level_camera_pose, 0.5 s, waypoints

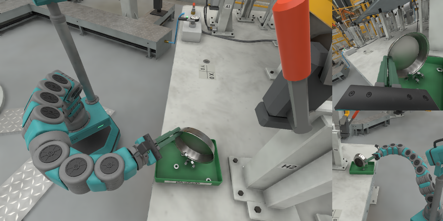R 55 454 303, 78 11 62, 53 41 -74, 2. Camera 579, 3 75 66, 100 -4 0
R514614326578511562553541426002

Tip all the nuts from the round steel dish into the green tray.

R512612324578500563556544430000
